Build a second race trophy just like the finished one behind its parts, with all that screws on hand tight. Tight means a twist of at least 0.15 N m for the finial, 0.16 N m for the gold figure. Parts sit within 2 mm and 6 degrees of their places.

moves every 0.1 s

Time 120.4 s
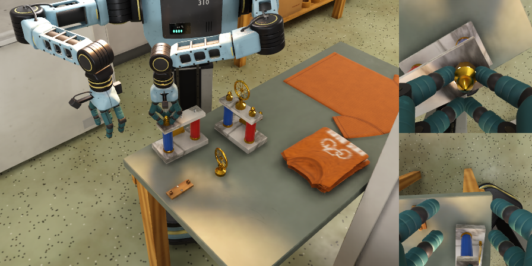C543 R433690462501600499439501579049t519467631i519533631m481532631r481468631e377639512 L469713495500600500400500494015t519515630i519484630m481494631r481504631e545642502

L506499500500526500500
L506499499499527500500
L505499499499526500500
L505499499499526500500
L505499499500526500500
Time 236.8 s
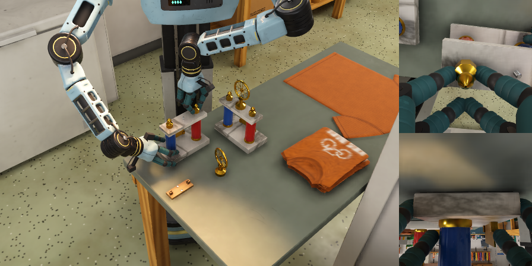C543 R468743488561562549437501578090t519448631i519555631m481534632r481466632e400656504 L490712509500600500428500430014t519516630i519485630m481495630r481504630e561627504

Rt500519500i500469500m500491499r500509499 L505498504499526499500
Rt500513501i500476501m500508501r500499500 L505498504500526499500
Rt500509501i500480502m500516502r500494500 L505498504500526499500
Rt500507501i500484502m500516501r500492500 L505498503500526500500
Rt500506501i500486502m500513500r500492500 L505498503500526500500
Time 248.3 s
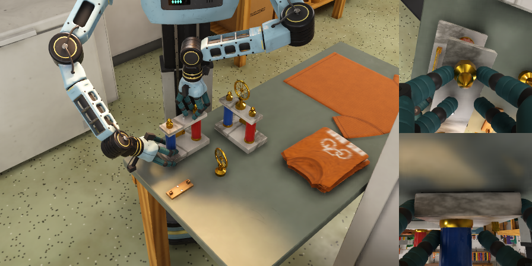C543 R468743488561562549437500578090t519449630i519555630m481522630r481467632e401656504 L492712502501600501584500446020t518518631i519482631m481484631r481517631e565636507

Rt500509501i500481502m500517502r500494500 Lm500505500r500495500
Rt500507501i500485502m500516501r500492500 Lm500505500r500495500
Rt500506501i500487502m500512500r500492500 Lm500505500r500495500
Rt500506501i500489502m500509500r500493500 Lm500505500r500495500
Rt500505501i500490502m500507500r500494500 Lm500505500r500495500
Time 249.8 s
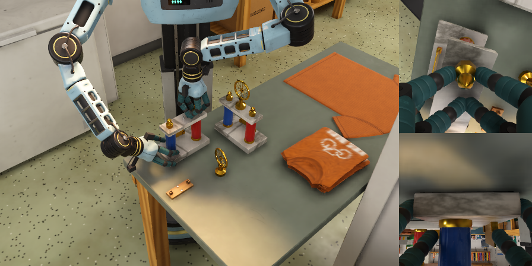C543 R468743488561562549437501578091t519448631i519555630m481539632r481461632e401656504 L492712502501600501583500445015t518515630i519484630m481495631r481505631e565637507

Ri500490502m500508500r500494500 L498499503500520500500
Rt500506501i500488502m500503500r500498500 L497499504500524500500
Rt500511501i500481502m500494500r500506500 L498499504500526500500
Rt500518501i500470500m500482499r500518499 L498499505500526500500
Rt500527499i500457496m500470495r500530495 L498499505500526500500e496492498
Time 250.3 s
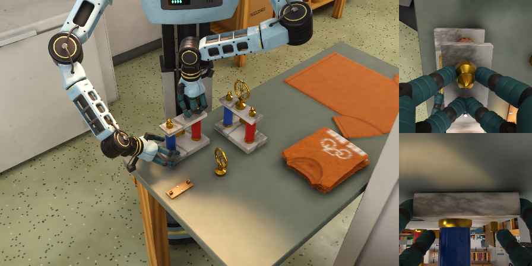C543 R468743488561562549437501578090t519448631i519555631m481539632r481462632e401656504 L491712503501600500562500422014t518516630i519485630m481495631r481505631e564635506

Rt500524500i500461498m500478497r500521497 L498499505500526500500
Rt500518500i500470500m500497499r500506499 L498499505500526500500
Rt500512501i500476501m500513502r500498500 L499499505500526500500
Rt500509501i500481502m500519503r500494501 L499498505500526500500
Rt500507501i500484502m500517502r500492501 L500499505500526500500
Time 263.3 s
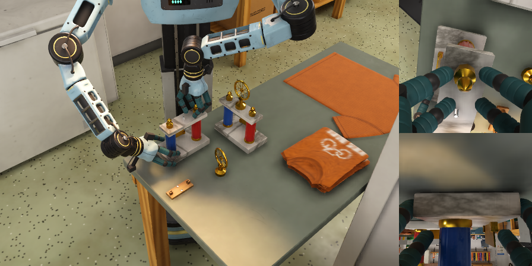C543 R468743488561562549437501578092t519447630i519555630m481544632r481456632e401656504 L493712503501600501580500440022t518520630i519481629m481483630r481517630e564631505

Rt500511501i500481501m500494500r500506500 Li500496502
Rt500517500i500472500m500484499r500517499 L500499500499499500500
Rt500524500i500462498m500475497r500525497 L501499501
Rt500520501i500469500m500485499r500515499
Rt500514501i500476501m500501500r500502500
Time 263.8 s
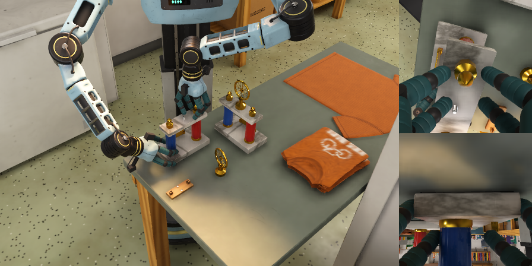C543 R468743488561562549437500578090t519449631i519555630m481525630r481467632e401656504 L492712502501600501581500442029t518523631i519478631m481478631r481522631e564631505

Rt500510501i500480501m500512501r500496500
Rt500508501i500484502m500515501r500493500
Rt500507501i500486502m500513501r500492500 L501501501
Rt500506501i500489502m500510500r500492500
Rt500505501i500490502m500508500r500494500 L500501501
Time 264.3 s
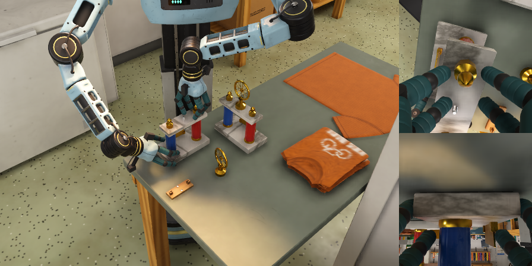C543 R468743488561562549437501578091t519448631i519555630m481541632r481459632e400656504 L492712502501600500581500442029t518523631i519478631m481478631r481522631e564632505

Rt500506501i500489502m500504500r500497500
Rt500510501i500482502m500496500r500504500
Rt500516501i500474501m500486500r500514500 L501500501
Rt500523499i500463498m500475497r500525497
Rt500521500i500467499m500482498r500518498 Lt500499500i500501500m500501500r500499500
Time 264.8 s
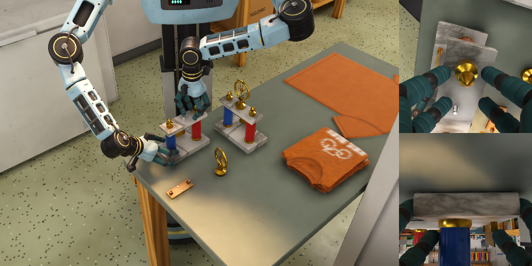C543 R468743488561562549437501578090t519448631i519555631m481533632r481466632e400656504 L492712502501600500581500442029t518523631i519478631m481478631r481522631e564632505

Rt500516501i500474501m500497500r500504500 L502501501500496500500t500495499i500508498m500508498r500492498
Rt500511501i500479501m500511501r500497500 L502501501500492500500t500496500i500504500m500504500r500496500
Rt500508501i500483502m500515502r500493500 L502501501500492500500t500495500i500505500m500505500r500495500
Rt500507501i500486502m500514501r500492500 Lt500496501i500499501m500504501r500497501
Rt500506501i500488502m500511500r500492500 Lt500495500m500504500r500496500
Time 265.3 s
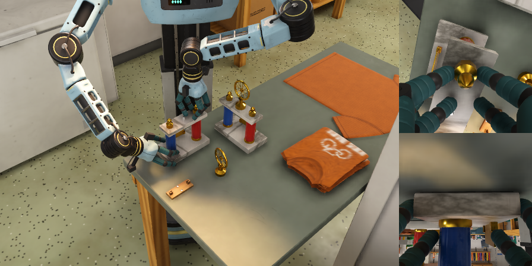C543 R468743488561562549437501578091t519448631i519555630m481538632r481461632e400656504 L492712502501600501585500448019t518518631i519482631m481484631r481516631e564632505

Rt500505501i500490502m500508500r500493500 Lt500500499m500505500r500495500
Rt500506501i500488502r500497500 Lm500505500r500495500
Rt500509501i500483502m500497500r500503500 Lt500501500m500505500r500495500
Rt500515501i500474501m500487500r500513500 Lm500505500r500495500
Rt500524500i500462498m500475497r500525497 Lm500505500r500495500
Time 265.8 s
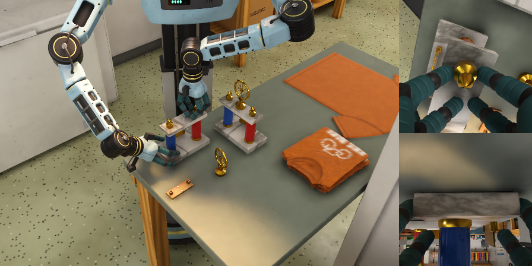C543 R468743488561562549437501578091t519448631i519555631m481540632r481460632e400656504 L492712502501600501585500448021t518518631i519481632m481491631r481509631e564632505

Rt500525499i500461497m500477496r500524496 L501500501m500505500r500495500
Rt500519500i500470500m500492499r500509499 Lt500495498i500508497m500506497r500494497
Rt500513501i500476501m500508501r500499500 Lt500485494i500522491m500518490r500482490
Rt500509501i500480501m500516502r500494500 Lt500478490i500533483m500529481r500471481
Rt500508501i500484502m500517501r500492500 Lt500477489i500534481m500531478r500469478
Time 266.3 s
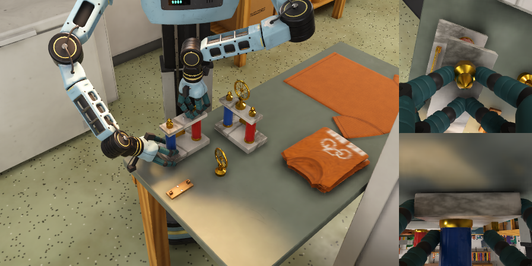C543 R468743488561562549437501578090t519449631i519555630m481530631r481465632e400656504 L492713502501600501585500448015t518515630i519484631m481495630r481505630e564632505

Rt500507501i500487502m500514501r500492500 Lr500470479
Rt500506501i500489502m500510500r500493500
Rt500505501i500490502m500507500r500494500
Rt500506501i500488502m500503500r500497500 L500499502500502500500
Rt500510501i500482501m500495500r500505500 L499499502500506500500
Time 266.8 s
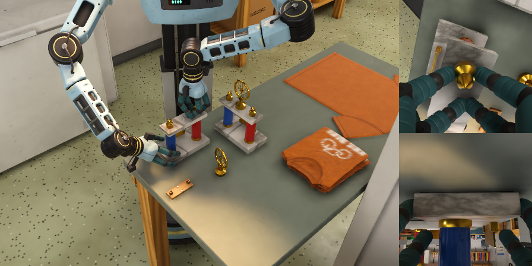C543 R468743488561562549437501578092t519447631i519555631m481545632r481455632e400656504 L492713502501600501585500448014t518515630i519484631m481495630r481505630e564632505

Rt500517500i500472500m500484499r500516499 L499499503500512500500
Rt500525499i500460497m500473496r500528496 L498499503500518500500
Rt500522500i500464499m500481498r500520498 L497499504500522500500
Rt500516501i500473501m500498500r500505500 L497499504500525500500
Rt500511501i500478501m500512502r500497500 L497499505500526500500
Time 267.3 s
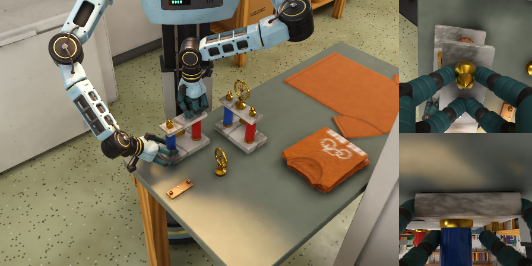C543 R468743488561562549437500578090t519449630i519556630m481523630r481467632e401656504 L491713502501600501571500429014t518515630i519484631m481495630r481505630e563632505

Rt500509501i500482502m500516502r500493500 L498499505500526500500
Rt500507501i500485502m500515501r500492500 L498499505500526500500
Rt500506501i500487502m500512500r500492500 L498499505500526500500e496493498
Rt500505501i500489502m500509500r500493500 L498499506500526500500
Rt500505501i500490502m500507500r500495500 L499499506500526500500
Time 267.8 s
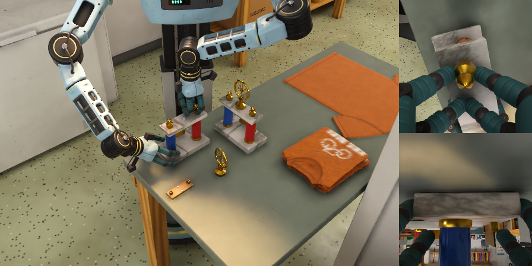C543 R468743488561562549437501578091t519448631i519555630m481543632r481457632e400656504 L490713503501600500541500409014t518515630i519484631m481495630r481505630e561630504

Rt500507501i500486502m500501500r500501500 L499499506500526500500
Rt500512501i500478501m500491500r500509500 L500499506500526500500
Rt500520500i500467499m500479498r500521498 L500499506500526500500
Rt500526499i500458497m500471496r500528496 L500499506500526500500
Rt500522500i500466499m500484498r500515498 L500499506500526500500
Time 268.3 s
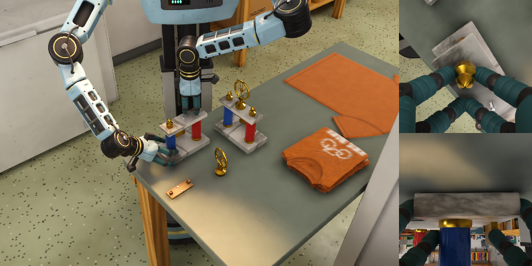C543 R468743488561562549437501578090t519449631i519555630m481528631r481467632e401656504 L489713505501600500505500400014t518515630i519484631m481495630r481505630e560628504

Rt500515501i500474501m500503501r500502500 L500499506500526500500
Rt500511501i500479501m500515502r500496500 L501499506500526500500
Rt500508501i500483502m500518502r500493500 L501499506500526500500
Rt500507501i500486502m500515500r500492500 L502499506500526500500
Rt500506501i500488502m500511500r500492500 L502499506500526500500
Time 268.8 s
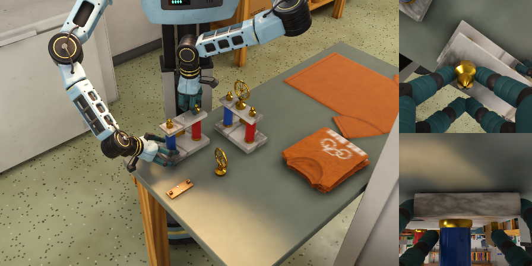C543 R468743488561562549437501578091t519448631i519555630m481538632r481461632e400656504 L489713507501600500469500405014t518515630i519484631m481495630r481505630e559627503

Rt500505501i500489502m500508500r500493500 L502499505500526500500
Rt500505501i500490502m500506500r500495500 L503499505500526500500e499493499
Rt500508501i500485502m500499500r500501500 L503499505500526500500
Rt500513501i500477501m500489500r500511500 L503498505500526500500
Rt500522500i500465499m500477498r500524498 L503498505500525500500
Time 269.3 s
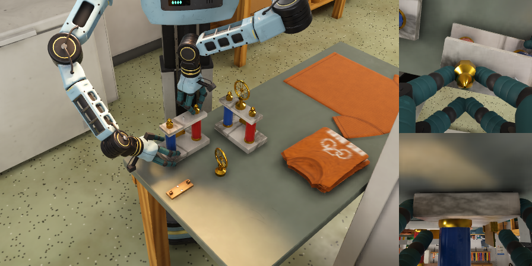C543 R468743488561562549437501578091t519448631i519555631m481542632r481458632e400657504 L490713508501600500437500422014t518515630i519484631m481495630r481505630e559625503

Rt500527499i500458497m500472496r500528496 L504499505500526500500
Rt500521500i500466499m500487498r500513498 L504499505500526500500
Rt500515501i500474501m500505501r500502500 L505499504500526500500
Rt500511501i500479501m500516502r500496500 L505499504500526500500
Rt500508501i500483502m500518502r500493500 L505499504500526500500
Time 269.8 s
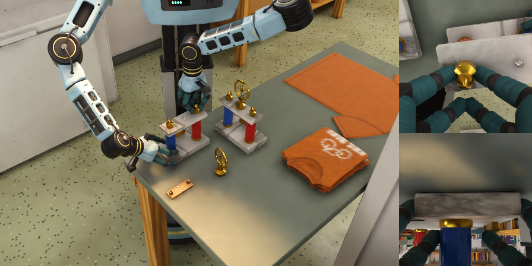C543 R468743488561562549437501578090t519449631i519555630m481528632r481465632e400657504 L491713510500600500413500450014t518515630i519484631m481495630r481505630e560623503

Rt500507501i500486502m500514501r500492500 L505499504500526500500
Rt500506501i500488502m500511500r500492500 L505499503500526500500
Rt500505501i500490502m500508500r500493500 L505499503500526500500e500492500
Rt500506501i500488502m500504500r500497500 L505499502500526500500
Rt500510501i500482502m500496500r500505500 L505499502499526500500
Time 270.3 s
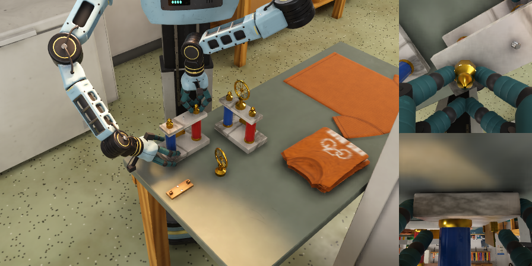C543 R468743488561562549437501578092t519447631i519555631m481544632r481456632e400656504 L492713511500600500401500484014t518515630i519484631m481495630r481505630e560621503

Rt500517500i500472500m500484499r500516499 L505499502499526500500
Rt500526499i500459497m500472496r500528496 L505499502500524500500
Rt500525499i500461497m500477496r500523496 L504498502500521500500
Rt500518500i500469500m500495499r500508499 L503498502500515500500
Rt500512501i500476501m500511502r500499500
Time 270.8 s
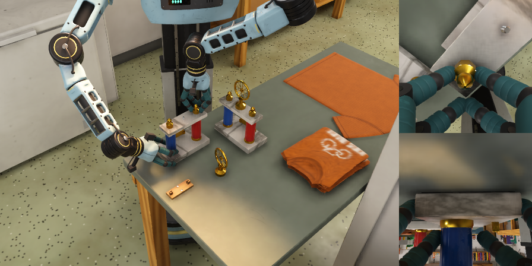C543 R469743488561562549437500578090t519450630i519556630m481520630r481468632e401656504 L494713511500600500401500516014t518515630i519484631m481495630r481505630e560619503

Rt500509501i500480501m500518502r500494500
Rt500507501i500484502m500517501r500492500
Rt500506501i500486502m500513500r500492500
Rt500506501i500489502m500510500r500493500
Rt500505501i500491502m500508500r500493500 L501498502500501500500
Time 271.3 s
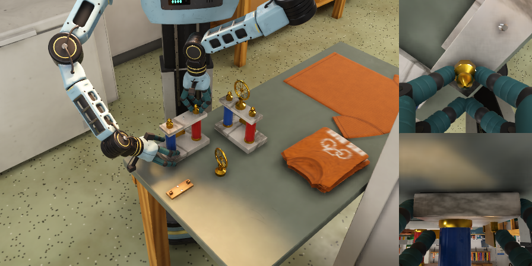C543 R468743488561562549437501578091t519448630i519555630m481542632r481458632e401656504 L494713511500600500402500519014t518515630i519484631m481495630r481505630e560619503

Rt500505501 L501499502500504500500
Rt500508501i500485502m500499500r500501500 L502499502500508500500
Rt500513501i500477501m500489500r500511500 L503499501499514501500
Rt500521500i500466499m500477498r500523498 L504499501499519501500
Rt500525500i500460498m500474497r500526497 L504499500500522501500
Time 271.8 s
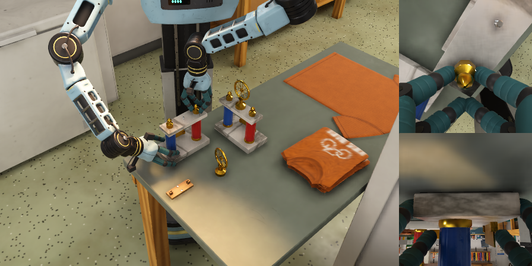C543 R468743488561562549437501578090t519448631i519554631m481536632r481464632e401656504 L495713511500600499405500532014t518515630i519484631m481495630r481505630e561618503

Rt500520500i500468500m500488499r500512499 L504498500500523500500
Rt500514501i500476501m500505501r500501500 L504498499500524500500
Rt500510501i500480501m500515502r500495500 L504499499500524500500
Rt500508501i500484501m500516501r500493500 L504499499500524500500
Rt500507501i500486502m500514501r500492500 L504499499500524500500
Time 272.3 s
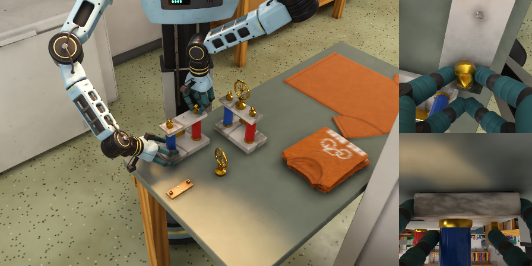C543 R468743488561562549437501578091t519448631i519555630m481535632r481463632e401656504 L496713511500600500421500561014t518515630i519484631m481495630r481505630e561617503

Rt500506501i500489502m500510500r500493500 L504499499499524500500
Rt500505501i500490502m500508500r500494500 L503499499499524500500
Rt500506501i500489502m500504500r500497500 L503499499500524500500e499493500
Rt500510501i500481501m500495500r500505500 L503499498500524500500
Rt500517500i500471500m500483499r500516499 L503499498500524500500
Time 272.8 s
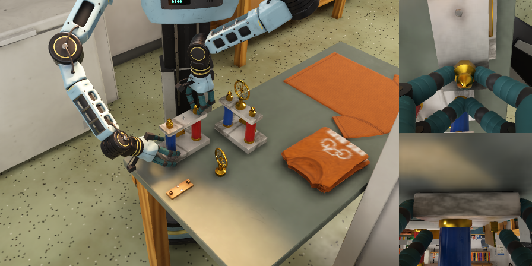C543 R468743488561562549437501578091t519448631i519555631m481544632r481457632e401656504 L497713510500600500445500583014t518515630i519484631m481495630r481505630e561615504

Rt500525499i500459497m500471496r500528496 L503498498500524500500
Rt500524500i500462498m500478497r500521497 L503499498500524501500
Rt500517500i500471500m500497499r500506499 L502499498500524501500
Rt500512501i500477501m500512502r500498500 L502499498500521501500
Rt500509501i500481502m500518502r500494500 L502499499500517500500
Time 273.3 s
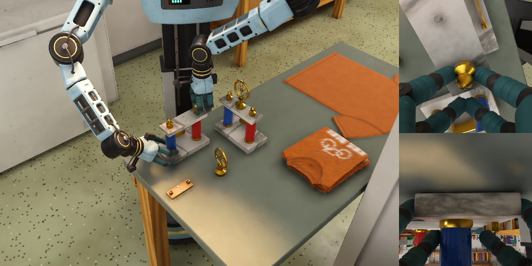C543 R468743488561562549437500578090t519449630i519555630m481525631r481466631e401656504 L498713508499600500475500597014t518515630i519484631m481495630r481505630e561613504

Rt500507501i500484502m500516501r500492500 L502499500500511500500
Rt500506501i500487502m500513500r500493500
Rt500505501i500489502m500510500r500493500 L501499501
Ri500490502m500507500r500494500
Ri500489502m500503500r500497500
